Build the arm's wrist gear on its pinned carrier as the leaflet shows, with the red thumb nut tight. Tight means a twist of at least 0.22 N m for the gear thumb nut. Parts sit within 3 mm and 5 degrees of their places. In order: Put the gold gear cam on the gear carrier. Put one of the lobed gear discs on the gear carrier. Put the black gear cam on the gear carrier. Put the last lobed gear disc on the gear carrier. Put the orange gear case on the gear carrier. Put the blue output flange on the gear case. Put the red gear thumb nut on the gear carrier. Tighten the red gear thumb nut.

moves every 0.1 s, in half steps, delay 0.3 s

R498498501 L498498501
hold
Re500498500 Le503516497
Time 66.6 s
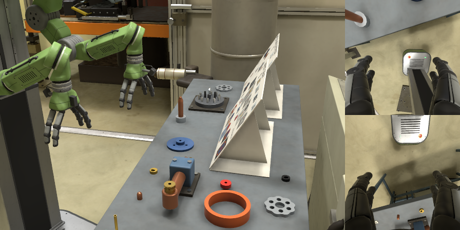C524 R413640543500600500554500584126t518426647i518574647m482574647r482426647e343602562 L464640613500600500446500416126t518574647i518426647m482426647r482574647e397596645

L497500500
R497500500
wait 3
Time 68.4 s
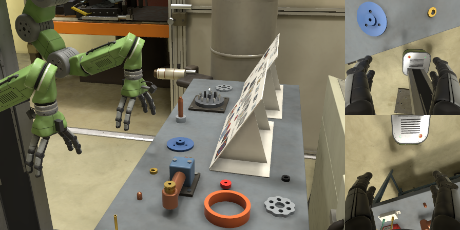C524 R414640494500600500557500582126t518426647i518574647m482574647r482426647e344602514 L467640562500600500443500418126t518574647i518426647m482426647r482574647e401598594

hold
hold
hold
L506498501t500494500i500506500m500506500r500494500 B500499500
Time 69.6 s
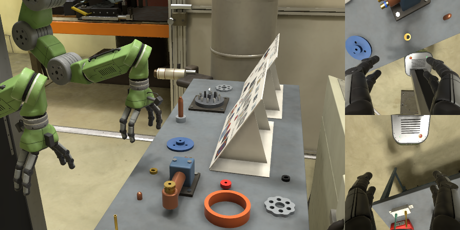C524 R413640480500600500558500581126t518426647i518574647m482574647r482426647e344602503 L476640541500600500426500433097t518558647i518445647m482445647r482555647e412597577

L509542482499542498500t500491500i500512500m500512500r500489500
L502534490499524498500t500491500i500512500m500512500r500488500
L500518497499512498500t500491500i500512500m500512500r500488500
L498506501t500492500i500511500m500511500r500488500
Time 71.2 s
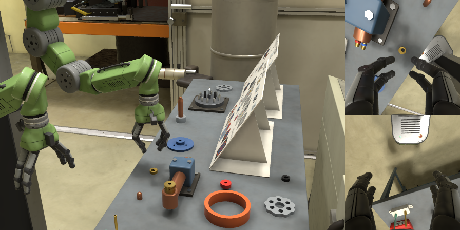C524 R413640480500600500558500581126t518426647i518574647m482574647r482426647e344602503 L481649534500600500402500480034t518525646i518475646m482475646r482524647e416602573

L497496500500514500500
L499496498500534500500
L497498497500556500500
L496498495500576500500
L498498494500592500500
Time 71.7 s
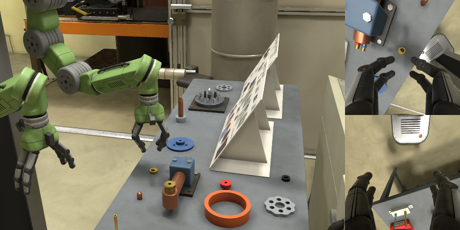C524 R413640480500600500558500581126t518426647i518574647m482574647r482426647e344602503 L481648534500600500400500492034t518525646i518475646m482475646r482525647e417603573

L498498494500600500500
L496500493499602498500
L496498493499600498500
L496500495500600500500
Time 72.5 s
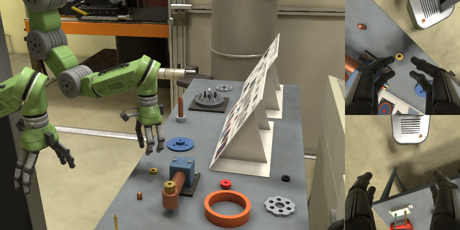C524 R413640480500600500558500581126t518426647i518574647m482574647r482426647e344602503 L480648531500600500475500597034t518525646i518475646m482475646r482525647e418607572

L496500493500600500500
L496498495500600500500
L496498495500602500500
L496498493500602500500
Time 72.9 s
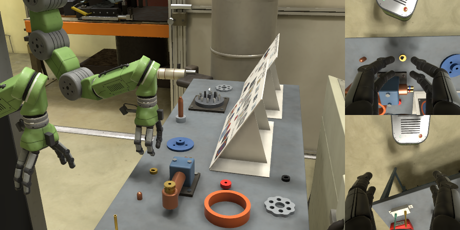C524 R413640480500600500558500581126t518426647i518574647m482574647r482426647e344602503 L480649529500600500547500588034t518525646i518475646m482475646r482525647e418608571

L498500494500602500500
L498500494500602500500
L496500495499600498500
L496502493499596498500
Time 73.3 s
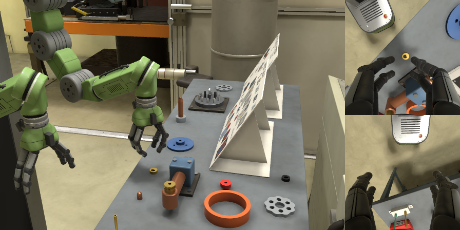C524 R413640480500600500558500581126t518426647i518574647m482574647r482426647e344602503 L479648528500600500595500532034t518525646i518475646m482475646r482525647e419610570

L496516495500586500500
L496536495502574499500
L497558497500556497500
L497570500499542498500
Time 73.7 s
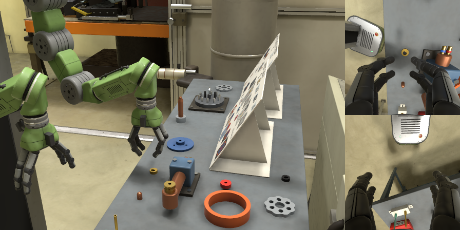C524 R413640480500600500558500581126t518426647i518574647m482574647r482426647e344602503 L479650527500600500593500464034t518525646i518475646m482475646r482525647e419612569

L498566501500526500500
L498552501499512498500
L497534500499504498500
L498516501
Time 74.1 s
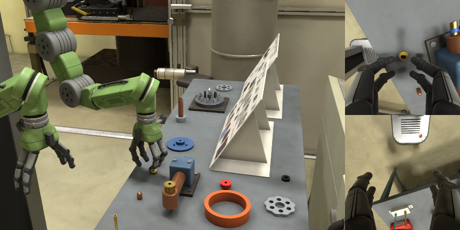C524 R413640480500600500558500581126t518426647i518574647m482574647r482426647e344602503 L479664526500600500576500436034t518525646i518475646m482475646r482525647e418614570

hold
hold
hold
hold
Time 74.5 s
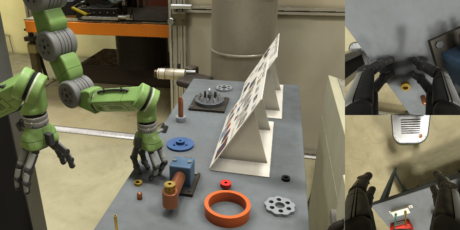C524 R413640480500600500558500581126t518426647i518574647m482574647r482426647e344602503 L479668526500600500575500434034t518525646i518475646m482475646r482525646e417615571

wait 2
L498494501
L497484500
L493462495500490500500
L488448489500478500500
L484454474500458500500
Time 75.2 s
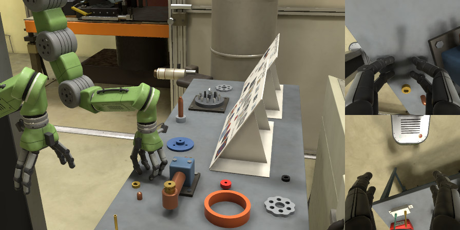C524 R413640480500600500558500581126t518426647i518574647m482574647r482426647e344602503 L479667526500600500575500434034t518525646i518475646m482475646r482525647e417615571

L478470458500440500500
L478486448500428500500
L478494445498424501500
L481498448498430501500e508496475
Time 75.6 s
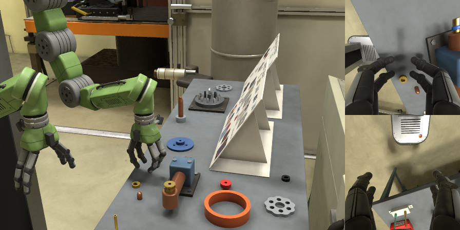C524 R413640480500600500558500581126t518426647i518574647m482574647r482426647e344602503 L476659522501600500588499453034t518525646i518475646m482475646r482525647e418613568

L484498456500440500500
L487500469500454500500
L491498479498468501500
L493498488498482501500
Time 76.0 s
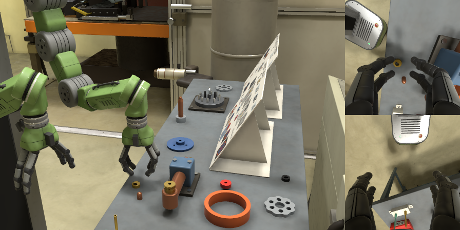C524 R413640480500600500558500581126t518426647i518574647m482574647r482426647e344603503 L472658510501600500600499503034t518525646i518475646m482475646r482525647e419612563

L496498495498490501500
hold
hold
hold
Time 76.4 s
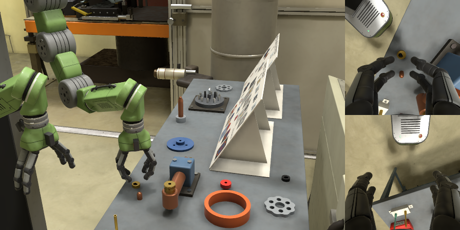C524 R413640480500600500558500581126t518426647i518574647m482574647r482426647e344602503 L471658506500600500597500523034t518525646i518475646m482475646r482525647e419611561

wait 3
L498498501
hold
hold
L498498501
hold
hold
L497502500502504499500e497488500
L495510497502508499500
L496526498
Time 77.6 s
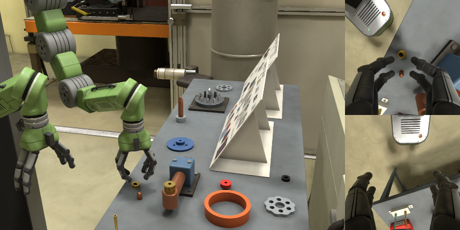C524 R413640480500600500558500581126t518426647i518574647m482574647r482426647e344602503 L471657506500600500597500524034t518525646i518475646m482475646r482525647e419611561

L497540500500504500500
L498540501
L498536501
L498524501499500498500
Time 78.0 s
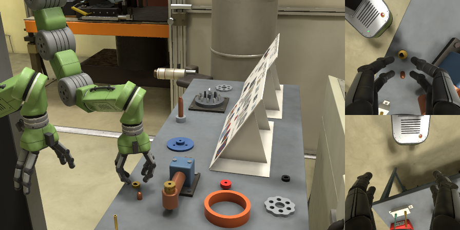C524 R413640480500600500558500581126t518426647i518574647m482574647r482426647e344602503 L470661506500600501598500521034t518525646i518475646m482475646r482525647e419610562

L498510501
hold
L497502503
hold
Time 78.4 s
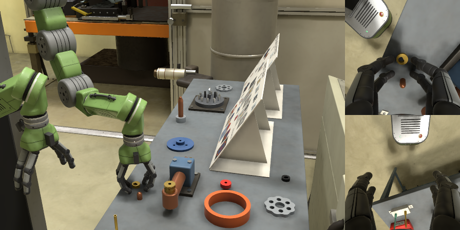C524 R413640480500600500558500581126t518426647i518574647m482574647r482426647e344602503 L470668505500600500598500520034t518525646i518475646m482475646r482525646e418611562

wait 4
Lt500495500i500504500m500504500r500495500
hold
Lt500495500i500504500m500504500r500495500
Lt500496500i500504500m500504500r500495500
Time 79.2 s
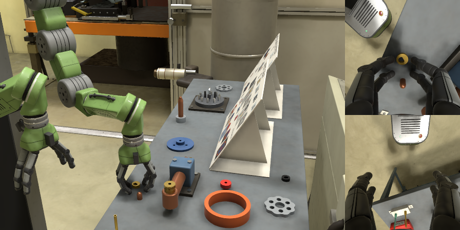C524 R413640480500600500558500581126t518426647i518574647m482574647r482426647e344602503 L470668505501600500598499520033t518525646i518475646m482475646r482525647e418611562

Li500504500m500504500
Lt500499500i500501500m500501500r500499500
Lt500496498i500506498m500505498r500495498
Lt500493497i500510497m500508497r500492497
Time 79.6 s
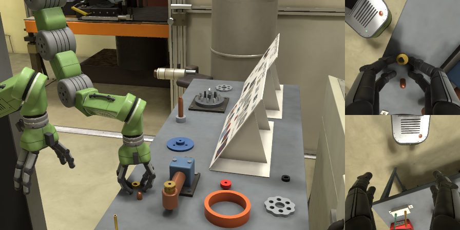C524 R413640480500600500558500581126t518426647i518574647m482574647r482426647e344602503 L470668505501600500598499520024t518519647i518479646m482480646r482519646e418611562

hold
Lr500495498
Li500510497
Lm500501500
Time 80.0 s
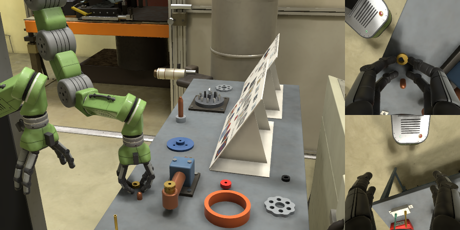C524 R413640480500600500558500581126t518426647i518574647m482574647r482426647e344602503 L470668505500600500598500520021t518518646i518480646m482487644r482513644e418611562

Lr500499500
R503498500t500505500i500495500m500495500r500505500 L500496503
R512498498t500511500i500489500m500489500r500511500 L500490503
R522494489t500511500i500489500m500489500r500511500e522490492 L502468512500492500500e502496499
R532488482t500509499i500489499m500489499r500511499e532480489 L507440528500478500500e502496509
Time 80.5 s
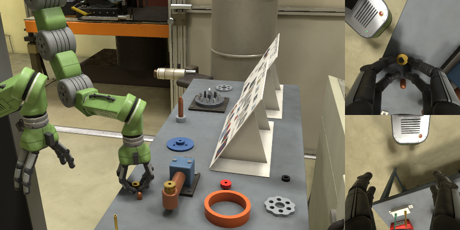C524 R413640480500600500558500581126t518426647i518573647m482573647r482427647e344602503 L470668506500600500598500520021t518518646i518480646m482489643r482509643e418611562

R537478464t500506500i500490500m500490500r500510500e543468483 L516418554500456500500e502498506
R540468441499502498500t500505500i500496500m500496500r500504500 L525410583500432500500
R535470429t500506500i500496500m500496500r500504500 L534410604500416500500
R526484431499504498500t500500501i500492501m500492501r500508501 L535414611501410502500
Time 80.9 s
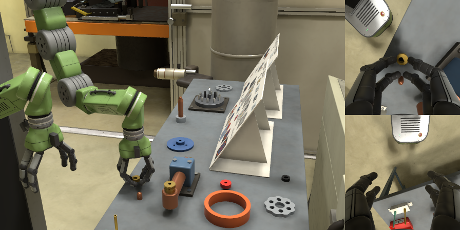C524 R419638477500600500558500581102t518440647i518558647m482558647r482442647e351598500 L471659509501600500595499531021t518518646i518480646m482489643r482509643e418611564

R515494440t500495500i500500499m500500499r500500499 L535416614501410502500
R507496452t500502500i500500499m500500499r500500499 L539416619501406502500
R502498465t500513500i500484500m500484500r500516500 L538420624501402502500
R501498479t500504499i500501500m500501500r500499500 L537440626503398500500
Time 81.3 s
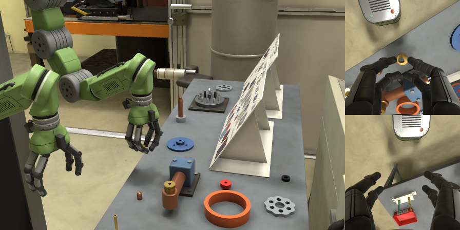C524 R426634463500600500560500580092t518444647i518551647m482551647r482449647e360594494 L479641531501600499561500579021t518518646i518480646m482489643r482509643e418605572

R500498490i500504500m500504500r500496500 L537464626503396500500
R500500497 L539484626501396502500
R500500500t500499500 L541494625501398502500
L539498626503398500500
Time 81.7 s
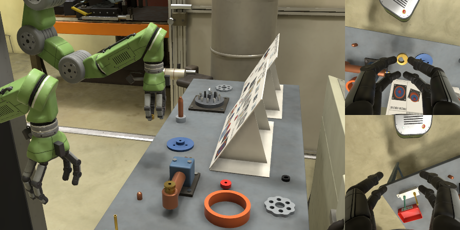C524 R427634456500600500560500580082t518449647i518547647m482547647r482453647e362593492 L487627556500600500493500600021t518518646i518480646m482489643r482509643e418591579

L539496626502398499500
R496500501500502500500 L537496623502400499500
Re500486500 L535496614503406497500e530458533
L531498599503418497500
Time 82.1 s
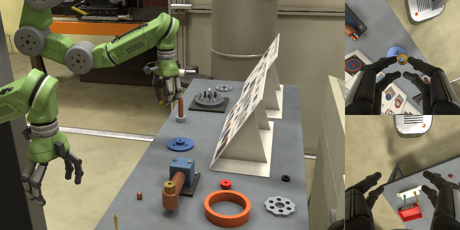C524 R427634456500600500560500580090t518447646i518553647m482553647r482447647e362594492 L496626582499600499427500569021t518518646i518480646m482489643r482509643e424587585

L525498583503434497500
L517502561502452499500
L510508541502466499500
L504512520502480499500
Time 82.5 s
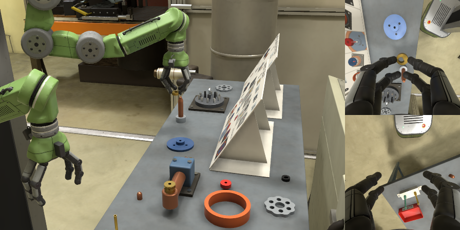C524 R427634456500600500561500579090t518447646i518553647m482553647r482447647e362593492 L504626605499600499401499511021t518518646i518481646m482489643r482509643e431580592

L499510508
L498504501502498499500
R497498500 L497500500
hold
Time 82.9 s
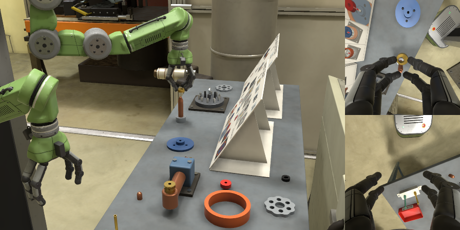C524 R427634456500600500561500579090t518447646i518553647m482553647r482447647e362593492 L506629613499600499401499490021t518518646i518481646m482489643r482509643e433580594

hold
hold
hold
L496498498
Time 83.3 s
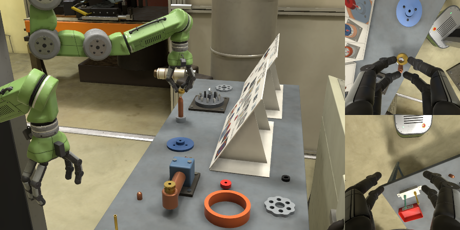C524 R427634456500600500561500579090t518447646i518553647m482553647r482447647e362593492 L506629613499600500401499489021t518518646i518481646m482489643r482509643e433580594

R496498498
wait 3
B503501502
B509502507
L499498498 B516504515
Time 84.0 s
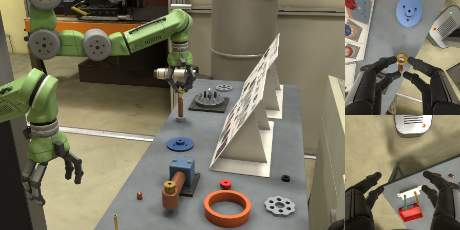C524 R427634456500600500561500579090t518447646i518553647m482553647r482447647e362593492 L506629613499600500401499489021t518518646i518481646m482489643r482509643e433580594

B524506523
B532508530
L506502498500500500500 B540510536
B545512541
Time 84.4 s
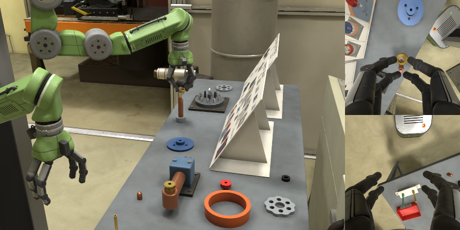C524 R433633456501600500558500581090t518447646i518553647m482553647r482447647e371593490 L508629616500600500401500486021t518518646i518481646m482489643r482509643e437580595

B549514546
B552515549
B555515552
B556515552
